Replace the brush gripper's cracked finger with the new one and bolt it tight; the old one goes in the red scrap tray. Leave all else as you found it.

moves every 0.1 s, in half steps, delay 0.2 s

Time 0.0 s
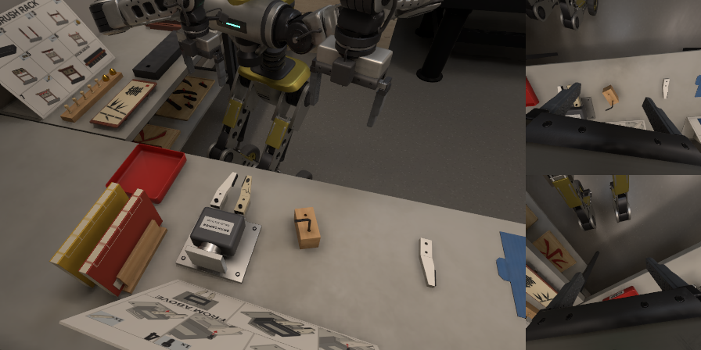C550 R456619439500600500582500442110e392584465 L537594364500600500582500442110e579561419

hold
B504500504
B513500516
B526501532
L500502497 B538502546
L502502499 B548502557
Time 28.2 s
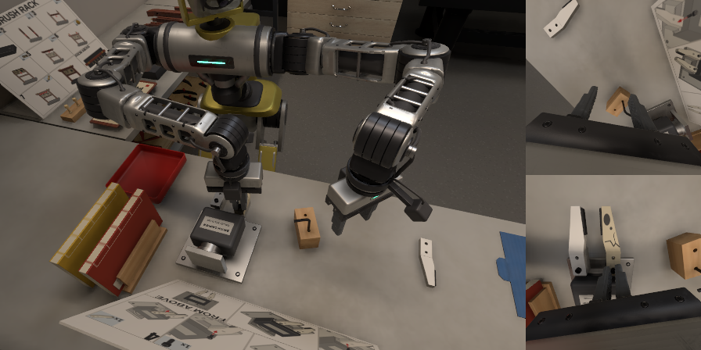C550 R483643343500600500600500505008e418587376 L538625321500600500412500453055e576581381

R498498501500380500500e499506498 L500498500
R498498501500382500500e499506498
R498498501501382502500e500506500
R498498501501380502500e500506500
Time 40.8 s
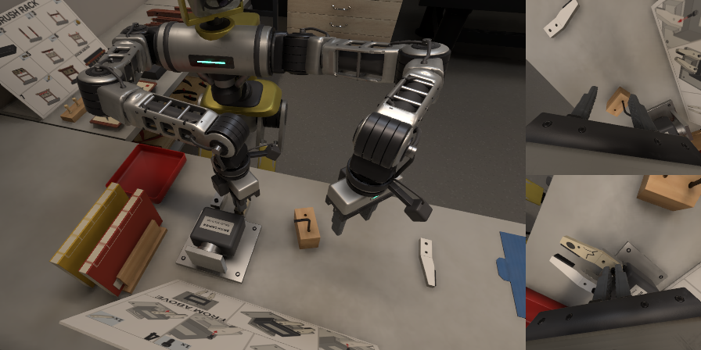C550 R483642344500600500566500425009e419585376 L539625321500600500412500453055e576581381

R500502500500382500500e499508498
R500502500501382502500e502510499
R500500500500382500500e500508497
R500500500498382501500e499508498
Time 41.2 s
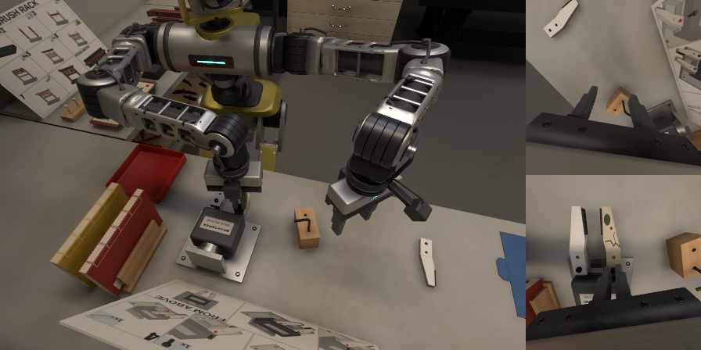C550 R483642343500600500600500505009e418586376 L539625321500600500412500453055e576581381

R500500500498382501500e500506500
R500500500500382500500e500506500
R500500500500382500500e499506498
R500500500500382500500e499506498
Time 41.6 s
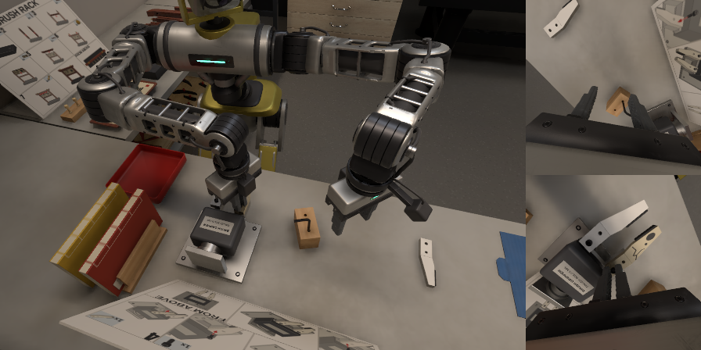C550 R483642343500600499559501581009e418588376 L539625321500600500412500453055e576581381

R500500500500382500500e500506500
R500500500498382501500e500504500
R500500500498382501500e502504499
R500500500500382500500e502504499
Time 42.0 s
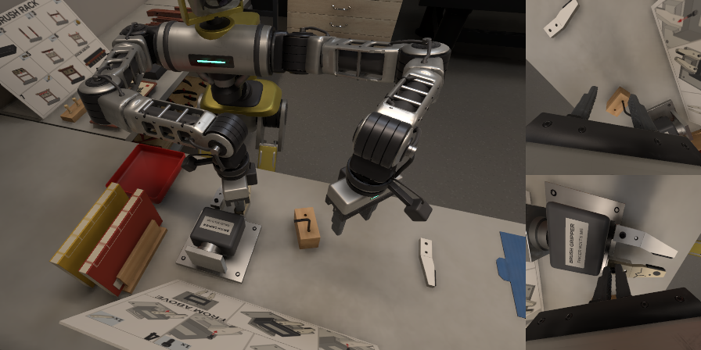C550 R483642343501600500473500596009e418589376 L539625321500600500412500453055e576581381

R500500500500382500500e500506500
R500500500500382500500e500504500
R500500500498382501500e500504500
R500500503498382501500e497504500
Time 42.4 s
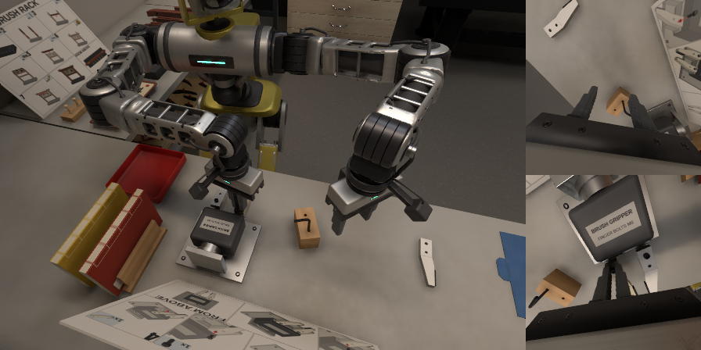C550 R483642344501600500408501539009e418590376 L539625321500600500412500453055e576582381

R501500502500382500500e500502500
R500500500501382502500e503502500
R500500500500410500500e502504499
R500500500500456500500
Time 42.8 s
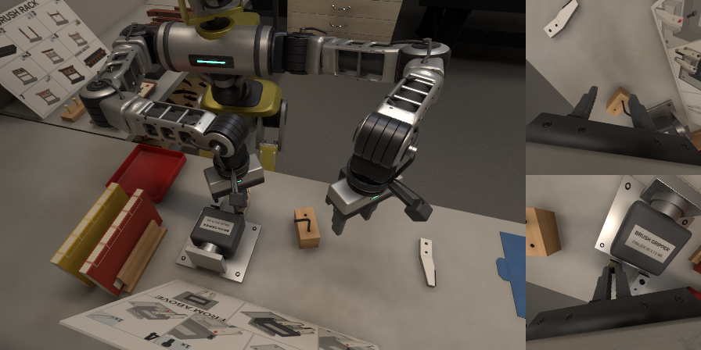C550 R483642344500600499407500463009e418591375 L539625321500600500412500453055e576581381

hold
hold
hold
R500500500500500500515
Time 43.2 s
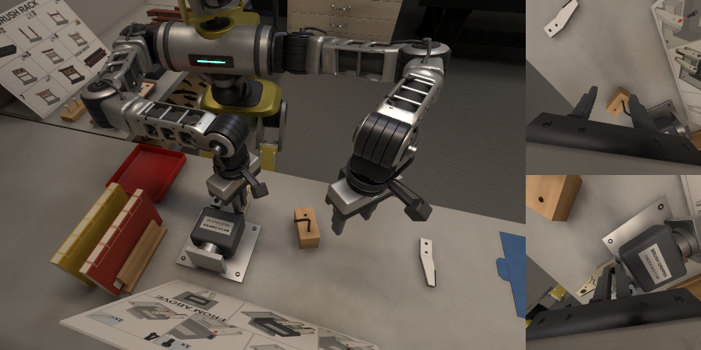C550 R483642344500600500439500421009e419592375 L539625321500600500412500453055e576581381

R500500500500500500507
hold
hold
R500500500500528500500
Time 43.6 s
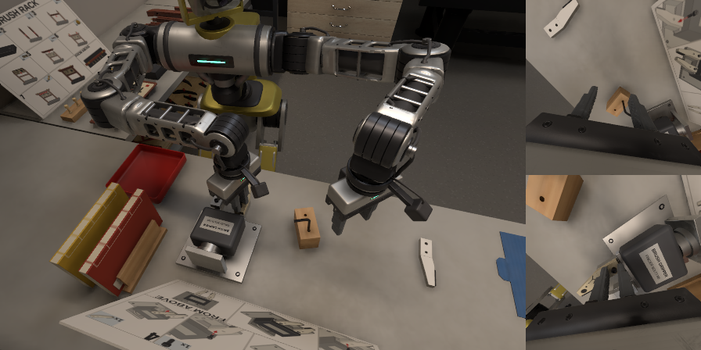C550 R483642344500600500439500421016e419592375 L539625321500600500412500453055e576581381

R500498500500576500500
R501500502500606500500e498496501
R500500500500616500500e498494501
R500500500500618500500e498494501
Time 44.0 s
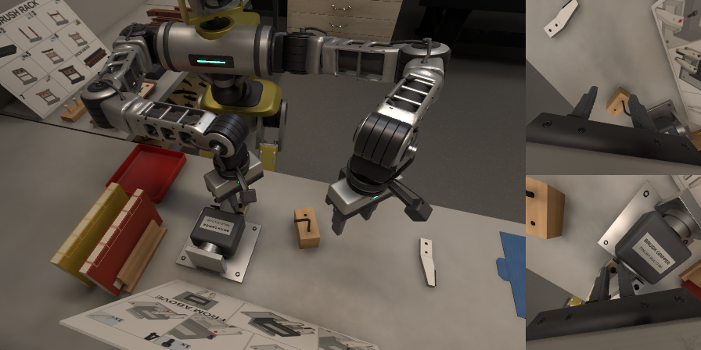C550 R483642344500600500414500449016e419592375 L539625321500600500412500453055e576581381

R500500500500618500500e498496501
R498500501500618500500e498496501
R500500500500618500500e498496501
R499500498500618497500e497496500
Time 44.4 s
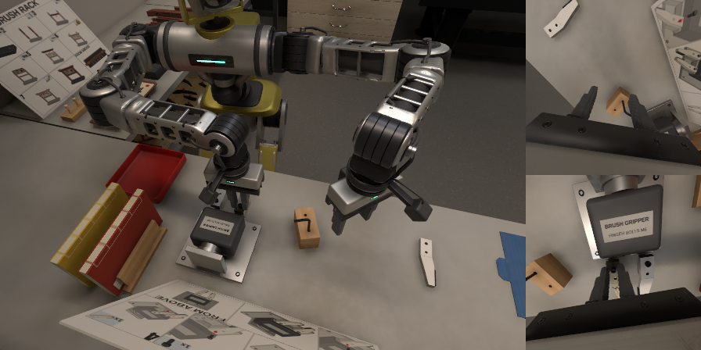C550 R483642344500600500406500534016e419590376 L539625321500600500412500453055e576581381

R500500500500618497500e497494500
R500502500500618500500e498496501
R500500500501618502500e501494502
R500502500500618500500e501496502
